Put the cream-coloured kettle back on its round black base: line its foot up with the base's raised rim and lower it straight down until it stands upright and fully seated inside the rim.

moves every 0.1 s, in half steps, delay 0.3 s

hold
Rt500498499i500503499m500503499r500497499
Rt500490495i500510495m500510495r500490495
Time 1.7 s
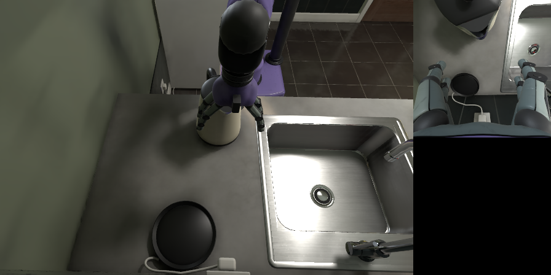C560 R513621333500600500600500497126t518426647i518574647m482574647r482426647e532574412

Rt500481488i500520489m500520489r500480489
Rt500478483i500524484m500524484r500476484
Rt500483485i500519486m500519486r500481486
Rt500491492
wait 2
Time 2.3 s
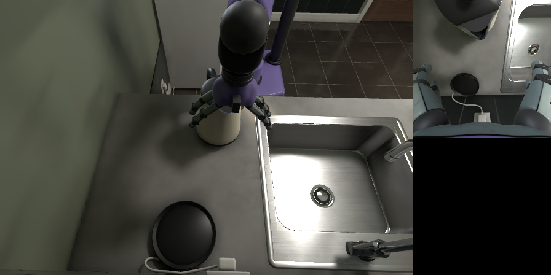C560 R513621333500600500600500497126t518402630i518598632m482598632r482402632e532574412

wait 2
Re492500501
hold
R497500506498500500500e491496511
R500498528490500501500e506480551
R495496558480500500500
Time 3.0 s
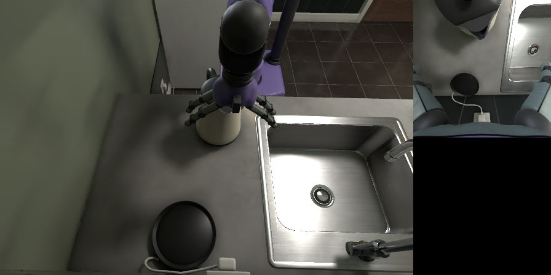C560 R513621333500600500600500497126t518399627i518601629m482601629r482399629e531574412

R493494582470500499500
R488498593466500501500
R489498599464498501500
R491498600464498501500
R491502600464500501500
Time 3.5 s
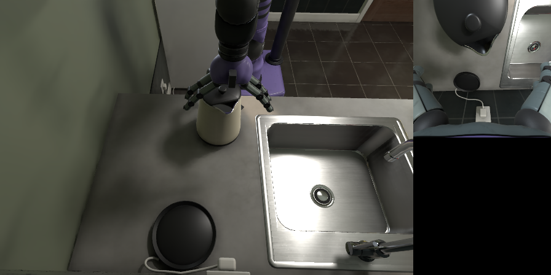C560 R511620351499597476600500497126t518399627i518601629m482601629r482399629e539566440

R491504600466500501500
R490504593468500501500
R491504580472500502500
R495500564478500500500
R496498548484500501500
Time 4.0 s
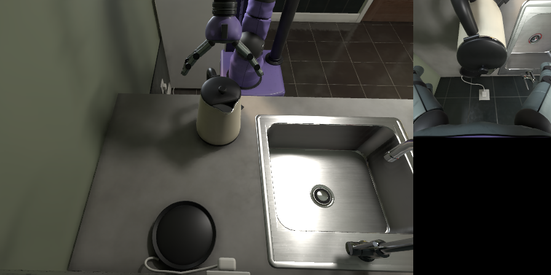C560 R509621377498583444600500498126t518399627i518601629m482601629r482399629e556571478

R498498526492500501500
hold
hold
hold
R499520486t500503502i500497502m500497502r500503502
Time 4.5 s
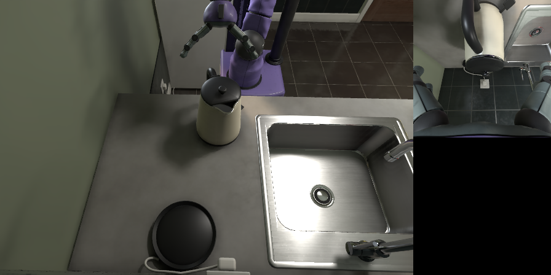C560 R508620385498576436600501498126t518399627i518601629m482601629r482399629e560577492

R499540468t500509507i500490506m500490506r500510506
R500552458t500512509i500487508m500487508r500513508e482482470
R502554458t500511509i500487508m500487508r500513508e481480466
R501552460t500511509i500489508m500489508r500511508e477482468
R503546462t500503502i500495503m500495503r500505503e477486468
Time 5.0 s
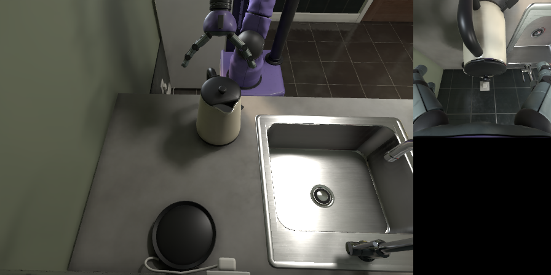C560 R508629378498577436600501498126t518409635i518591636m482591636r482409636e557575487

R503534468t500515506i500478509m500478509r500522509e480488472
R502524476t500503502i500497502m500497502r500503502e486490479
R499512488t500508503i500486505m500486505r500514505e491494487
R500504498t500496499i500507497m500507497r500493497e498500498
hold
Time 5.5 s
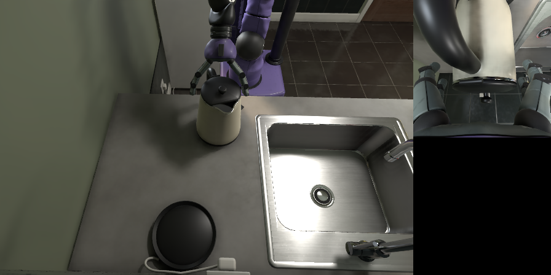C560 R508640369498577436600501498126t518421643i518575645m482575645r482425645e551571479

Ri500509497m500510497r500491497
Rm500504499
Rt500508504i500500501m500499501r500500501
Rt500510504i500495503m500492504r500505503
Rt500506503i500494503r500506503
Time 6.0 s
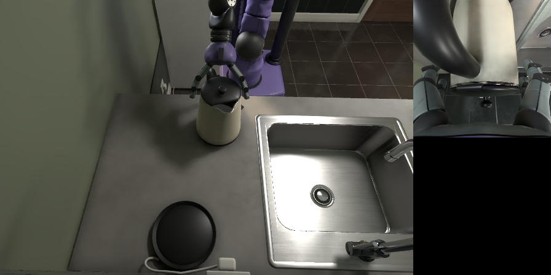C560 R508640369498577436600501498126t518419642i518581642m482582642r482419642e551571479

Rt500500501i500493503m500494503r500507503
Rt500498500i500494502m500495501r500506502
Rt500500501m500501500
Rt500503500i500494500r500506500
Rt500505500i500495500m500502500r500505500
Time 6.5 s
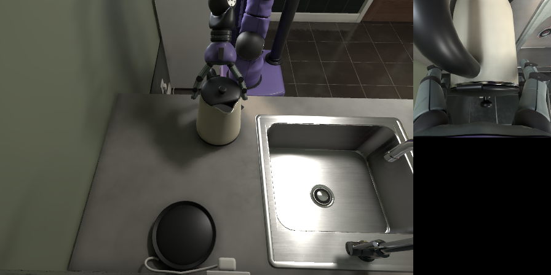C560 R509640370498577436600501498126t518425646i518574646m482575646r482426646e551571479

Rt500504500i500495500r500505500
Rt500504500i500498500m500499500r500505500
Rt500504500i500500501r500505500
Rr500505500
Rt500502500r500499500
Rt500502500i500500499r500499500
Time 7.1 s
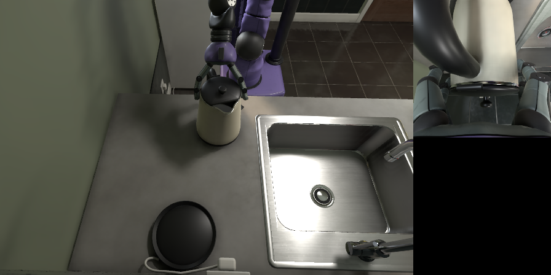C560 R509640370498577436600501498119t518433647i518569647m482577645r482437647e551571479

Rt500502500i500501500
Rt500502500i500501500
hold
Rt500501500
hold
Rt500501500
Rt500505501i500487503m500487504r500514502
Rt500519502i500466504m500466507r500534501
Rt500533501i500446500m500446505r500553496
Rt500537499i500441497m500446502r500558492
Rm500449502r500559492
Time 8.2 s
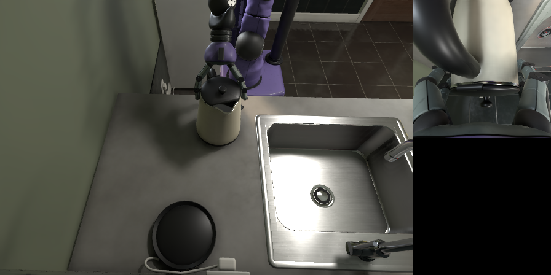C560 R509640370498577436600501498112t518439647i518567647m482572647r482438647e551571479

Rm500450502
hold
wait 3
R498492500498500498500
R498482500
R498464500
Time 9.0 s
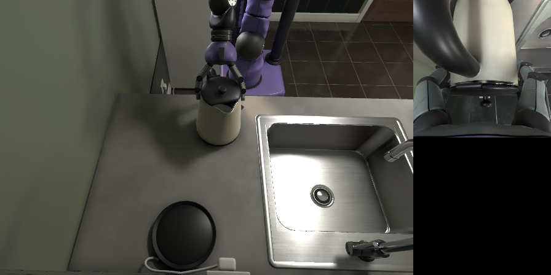C560 R509639370498577436600501498109t519440648i518565648m482567647r482439647e551571479

R498446502
R499434506
R502440502
R502464500
hold
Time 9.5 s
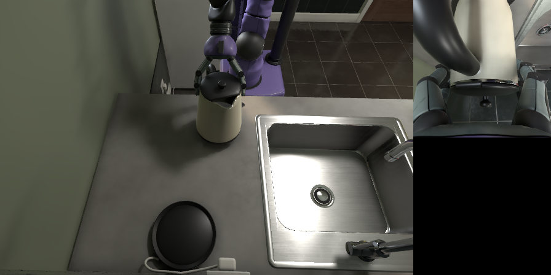C560 R508629370498577436600500498109t519440648i518565648m482567648r482439647e553571480

hold
Rm500452502
R498490500
R495492486
R491492465
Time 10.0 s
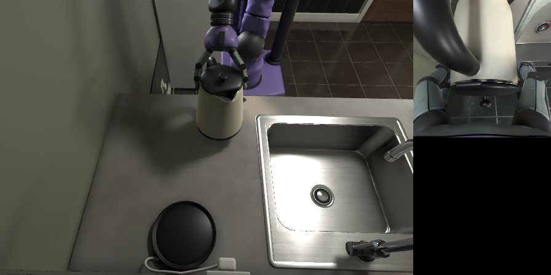C560 R508627369498577436600500498109t519440648i518565648m482567648r482439647e553571480

R485492442
R478494426
R472494411500500500500
R468494403
R466492401
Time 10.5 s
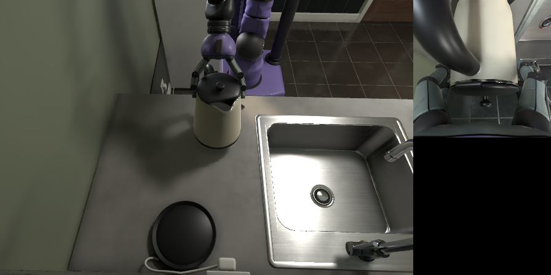C560 R505627357498577436600500498109t519440648i518565648m482567648r482439647e547567468

R466488403
R466486401
R465488399500500502500
R467492399
R470496401i501442496m501453502r501560491
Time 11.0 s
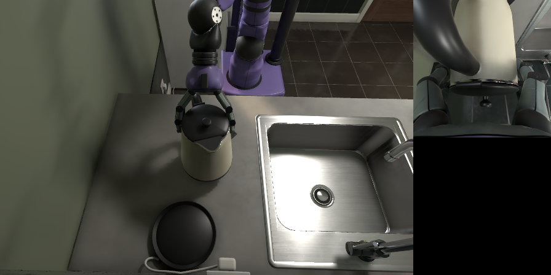C560 R496628328499578437600500498109t519440648i518565648m482567648r482439647e537566439

R474496403t499536498i501442496m501453502r501559492
R476496406
R477492416
R476488428498500500500i501442496m501453502r501560491
R477486440i501442496m501453502r501560491
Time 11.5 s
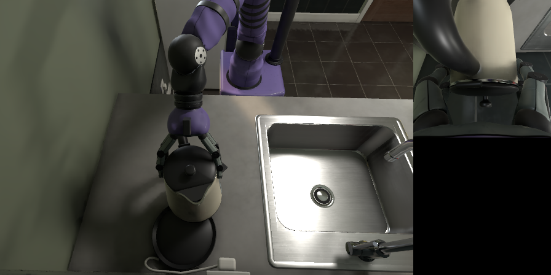C560 R488630299499578438600500498108t519440648i518565648m482567648r482439647e528575411

R480488450i501442496m501453502r501560491
R487486463i501442496m501454502r501559492
R490486475i501442496m501454502r501560491
R493486489i501442496m501454502r501560491
R498488500i501442496m501454502r501560491
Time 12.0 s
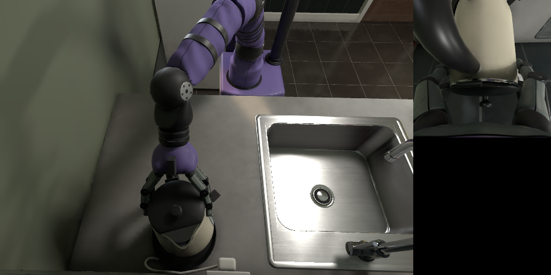C560 R482630282499578438600500498108t519441648i518565648m482567648r482439647e521586395

Ri501442496m501454503r501560492
Ri501442496m501454503r501560492
Ri501442496m502454503r501560492
Ri501442496m502454502r501560491
R501488506i502442496m502454502r501560491
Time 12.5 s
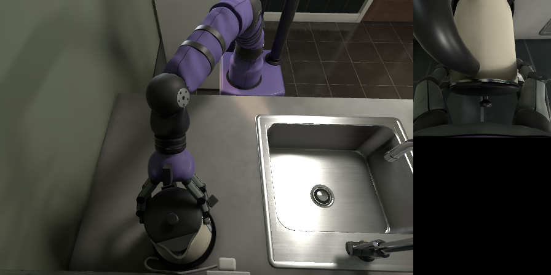C560 R481630280499578437600500498108t519441648i518565648m482567648r482439647e521588393

R501486506i502442496m502454502r501560491
Ri502442496m502455503r502560492
Ri502442496m502455503r502560492
Ri502442496m502455502r502560491
Ri502442496m502455502r502560491
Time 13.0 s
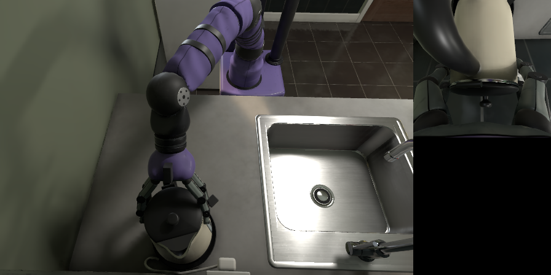C560 R481630280499578437600500498108t519441648i518565648m482567648r482439647e521588393

R500494504i502442496m502455502r502560491
R500502500502500500500i502442496m502455503r502560491
R502508498i502442496m502455503r502560491
R502510500i502442496m502455503r502560491
R502506504500500500500i502442496m502455503r502560491
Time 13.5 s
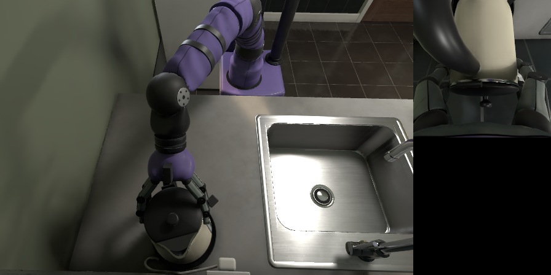C560 R481631280499578438600500498108t519441648i518565648m482567647r482439647e520589393

R502504504i502442496m502455503r502560491
R504504504i502442496m502455503r502560491
R504502504i502442496m502455503r502560491
R502500504i502442496m502456503r502560491
R500500504i502442496m502456503r502560491
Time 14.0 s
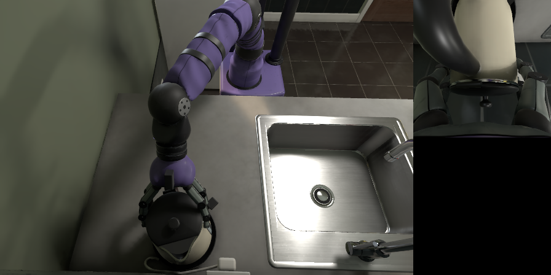C560 R482635279498579438600501498108t519441648i518565648m482567647r482439647e521589392

Ri502441496m502456503r502561491
Rt499536498i502441496m502456503r502561491
Ri502441496m502456503r502560491
R498506500t499518501i501470503m501478504r501532501
Rt501500500i500500501m500500501r500500501
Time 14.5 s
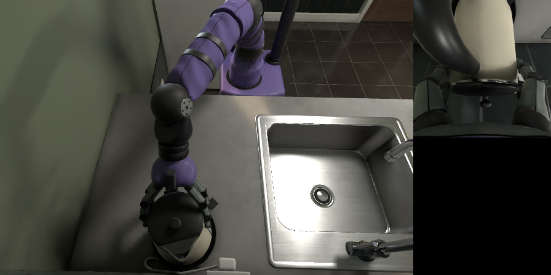C560 R482635279498578438600501498108t519441648i518565648m482567647r482439647e521589392

Rt500499500i500501500m500500501r500499500
Rt500499500i500501500m500500501r500499500
Rt500499500i500501500m500499501r500499500
Rt500498500i500502500m500499501r500498500
Rt500488500i500509498m500506498r500490500
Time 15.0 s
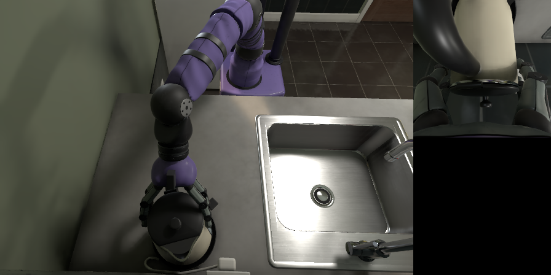C560 R482636279498578438600501498114t519438648i518568648m482572647r482436647e521589392

Rt500483496i500514494m500513493r500485497
Rt500484493i500515491m500518488r500485494
Rt500490494i500509494m500513491
Rt500496497i500503498m500503498
Ri500499501m500496503
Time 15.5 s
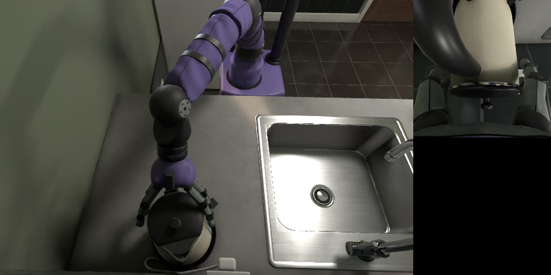C560 R481636279499579438600500498126t519421644i518581643m482585640r482422644e520589392

Rm500494504
Rm500494504
hold
Rm500498501
R501488508
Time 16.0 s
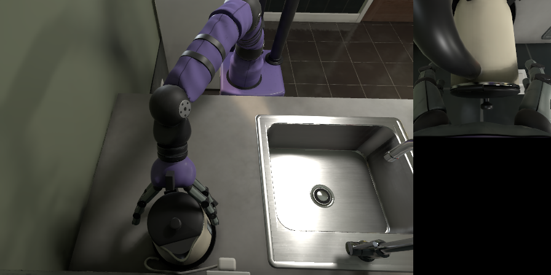C560 R482636279499579438600500498126t519417641i518583641m482585640r482417641e520589392

R500468522
R501444536
R500424544
R500414548
R500414548
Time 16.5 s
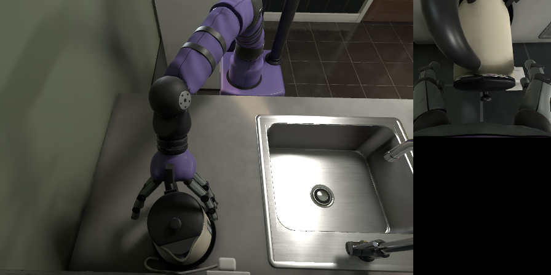C560 R482630284499579438600500498126t519417641i518583641m482583641r482417641e521586396

R500422542
R501430532
R502452520
R501480508
hold
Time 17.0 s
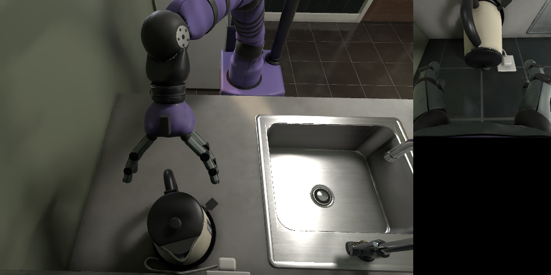C560 R482606296499578438600500498126t519417641i518583641m482583641r482417641e522580404

hold
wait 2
R500500498
hold
R500500498
R500500500
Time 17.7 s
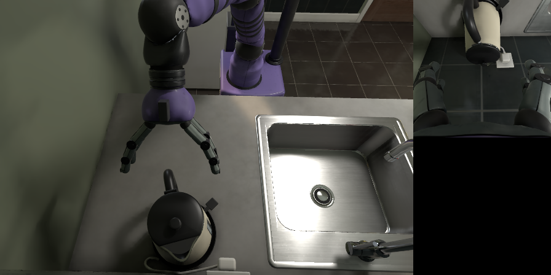C560 R482605296499579438600500498126t519417641i518583641m482583641r482417641e522580404

hold
hold
hold
hold
hold
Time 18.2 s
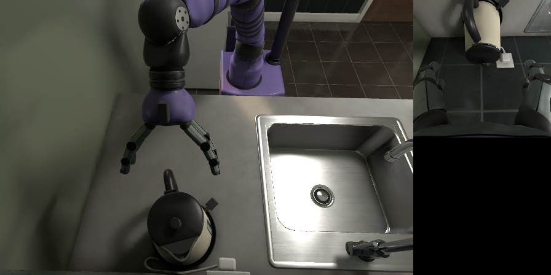C560 R482605296499579438600500498126t519417641i518583641m482583641r482417641e522580404

hold
hold
hold
hold
hold
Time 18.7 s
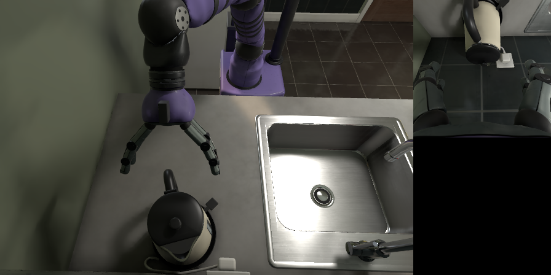C560 R482605296499579438600500498126t519417641i518583641m482583641r482417641e522580404

done
